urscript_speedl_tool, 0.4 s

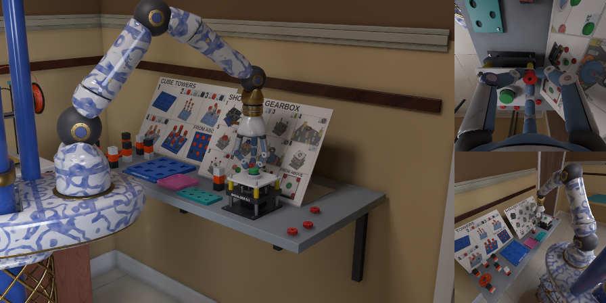R 75 473 1470, 1 100 0, 95 -1 33, 21, tips 0 -18 146, 16 8 146, -17 9 145. Base. Camera 583, 0 28 96, 100 0 0

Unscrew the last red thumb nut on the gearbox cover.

speedl(in_tool([0.001, 0.000, -0.001, 0.01, 0.00, -2.04]), a=5)
rq_move(244)
set_thumb([0.000, 0.000, 0.000])
set_index([0.000, 0.000, 0.000])
set_middle([0.000, 0.000, 0.000])
set_base([0.000, 0.000, 0.000])
